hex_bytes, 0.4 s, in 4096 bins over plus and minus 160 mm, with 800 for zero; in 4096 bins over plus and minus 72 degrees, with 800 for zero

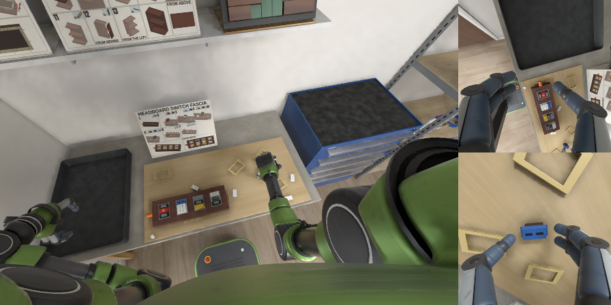R 188 948 449, 0 100 0, -36 -1 -93, 62, tips 0 -40 146, 12 39 147, -12 40 146. L -523 629 115, -19 97 16, 9 -14 99, 59, tips 0 39 145, 12 -38 147, -12 -38 146. Base. Head -14 59. Camera 1010, 0 86 51, 100 0 0

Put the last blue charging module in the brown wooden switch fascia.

7F97FF88080080080080E800800800800800800800800800800800800800800800874800800800800800800800800800800800800800800
